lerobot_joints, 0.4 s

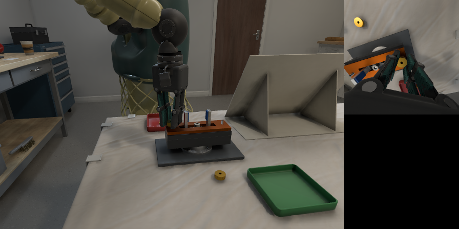R joints 125 48 37 114 -78 -59 -71, 668 -290 110, 0 0 -100, -84 -55 0, 20. Torso joints 592. Base. Camera 1126 -552 334, -80 47 -37, 51 86 -1
{"j1.pos": 124.9, "j2.pos": 48.2, "j3.pos": 37.1, "j4.pos": 114.4, "j5.pos": -77.6, "j6.pos": -58.7, "j7.pos": -71.2, "grip.pos": 18, "t1.pos": 591.5, "forward.pos": 0.0, "left.pos": 0.0, "turn_left.pos": 0.0}

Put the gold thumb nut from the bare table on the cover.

{"j1.pos": 126.9, "j2.pos": 46.2, "j3.pos": 33.8, "j4.pos": 114.3, "j5.pos": -75.8, "j6.pos": -56.1, "j7.pos": -30.4, "grip.pos": 10, "t1.pos": 590.3, "forward.pos": 0.2, "left.pos": 0.0, "turn_left.pos": 0.0}
